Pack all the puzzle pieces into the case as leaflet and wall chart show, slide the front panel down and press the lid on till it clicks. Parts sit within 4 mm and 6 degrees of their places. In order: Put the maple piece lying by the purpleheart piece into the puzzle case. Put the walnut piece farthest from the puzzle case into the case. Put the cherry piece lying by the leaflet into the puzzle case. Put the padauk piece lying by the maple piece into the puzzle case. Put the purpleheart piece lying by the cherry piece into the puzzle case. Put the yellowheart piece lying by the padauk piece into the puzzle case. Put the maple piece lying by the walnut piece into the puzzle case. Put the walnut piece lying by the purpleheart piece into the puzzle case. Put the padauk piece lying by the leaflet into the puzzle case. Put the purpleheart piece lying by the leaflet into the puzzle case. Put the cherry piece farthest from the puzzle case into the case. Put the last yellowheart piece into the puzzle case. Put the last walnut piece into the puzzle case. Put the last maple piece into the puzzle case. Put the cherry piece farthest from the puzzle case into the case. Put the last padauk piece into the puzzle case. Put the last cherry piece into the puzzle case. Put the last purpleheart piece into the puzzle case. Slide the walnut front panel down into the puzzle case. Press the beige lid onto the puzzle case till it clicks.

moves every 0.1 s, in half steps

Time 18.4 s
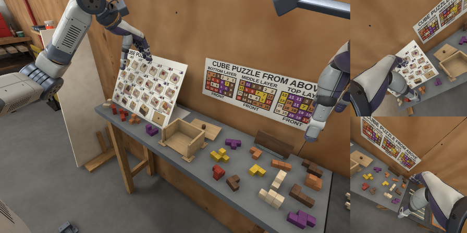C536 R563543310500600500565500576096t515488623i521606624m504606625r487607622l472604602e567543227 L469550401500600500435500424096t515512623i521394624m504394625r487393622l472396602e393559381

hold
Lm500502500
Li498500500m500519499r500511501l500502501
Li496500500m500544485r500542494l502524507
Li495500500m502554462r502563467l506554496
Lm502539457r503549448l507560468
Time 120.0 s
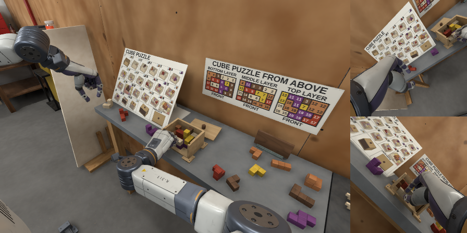C536 R497619371545571554525432569000t515536625i516557625m506544575r490540566l478539560e535584278 L427578390500600500435500424014t515474625i515432625m506457574r490460566l478461559e330540352

R507500507
R507500507
R507500507
R507500507
R509500506
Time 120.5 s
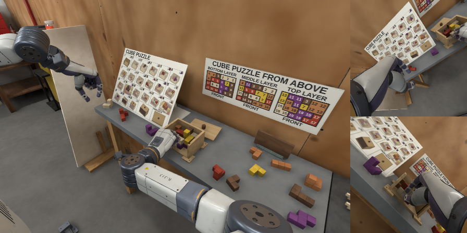C536 R499619373545571554525432569000t515536625i516557625m506544575r490540566l478539560e535583278 L427578390500600500435500424014t515474625i515432625m506457574r490460566l478461559e330540352

R509500506
R507498507
R507498507
R507500507
R507500507
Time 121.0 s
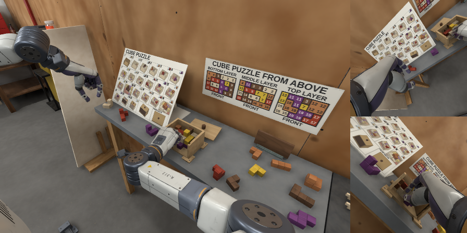C536 R501619375545571554525432569000t515536625i516557625m506544575r490540566l478539560e535583278 L427578390500600500435500424014t515474625i515432625m506457574r490460566l478461559e330540352

R506500505
R505500504
R503500501
R499500498
R495502493i499502501
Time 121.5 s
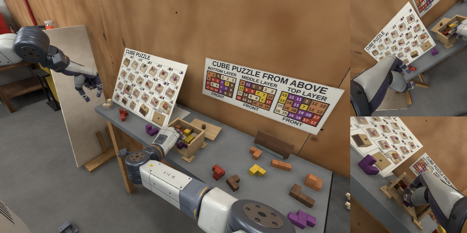C536 R502619375545571554525432569000t515536625i516556625m506544575r490540566l478539560e536583278 L427578390500600500435500424014t515474625i515432625m506457574r490460566l478461559e330540352

hold
hold
Ri500499500
hold
R500496500 L504500499500502500500t500494499i500505500
R498476497e506484505 L524500496500514500500i500511500
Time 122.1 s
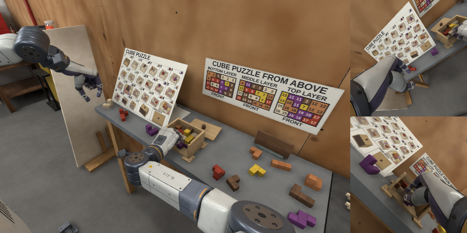C536 R501619375545571554525432569000t515536625i516557626m506544575r490540566l478539560e536583278 L427578390500600500435500424013t515473625i515433625m506457574r490460566l478461559e331540352

R497450492e513472505 L545502491500528500500t500495500
R505430479495500503500e530464494 L553506475500542500500t500497500i500505500
R519422460488498508500e546458478 L551512455500552500500t500497500i500502500
R539430437485498513500e563456451 L541514443503558501500t500496500
R557440417481498515500e575454426 L532516437504560499500t500499500i500502500
